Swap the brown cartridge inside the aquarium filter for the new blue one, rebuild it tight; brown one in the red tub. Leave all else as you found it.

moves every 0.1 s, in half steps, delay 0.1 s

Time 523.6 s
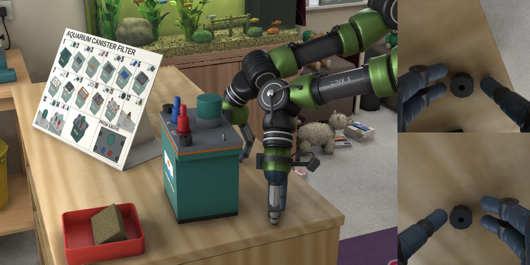C524 R518662581501600502597499476035t500473645i512526646m488526646e619571586 L538663514502600504480504402035t500526645i512474646m488474646e615567496

R496502495496500495500 L492492502
R498504496 L491490504t500501501
hold
R504502498
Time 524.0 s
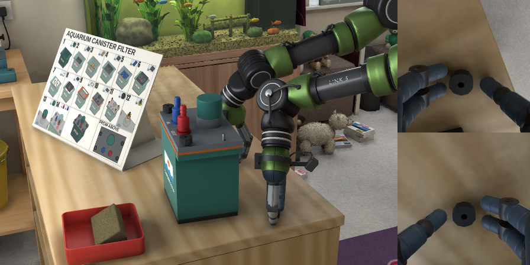C524 R517662580504600499597496476036t500473645i512526646m488526646e616570586 L537663514502600503480504402035t500527645i512474646m488474646e614566497

hold
hold
hold
hold
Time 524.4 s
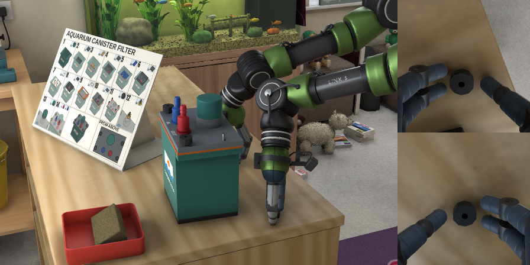C524 R517662580504600499597496476036t500473645i512526646m488526646e616570586 L537663514502600503480504402035t500527646i512474646m488474646e614566497

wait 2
L496490502t500500499
L495488503
R506498499 L493486503
L493486503
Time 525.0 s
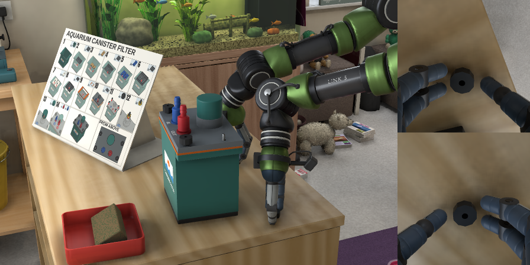C524 R517662580504600499597496476036t500473645i512526646m488526646e616570586 L536663514502600503480504402035t500527645i512474646m488474646e614566497

hold
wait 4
R503500501 L499492503
L501494502
R501502502 L503496501
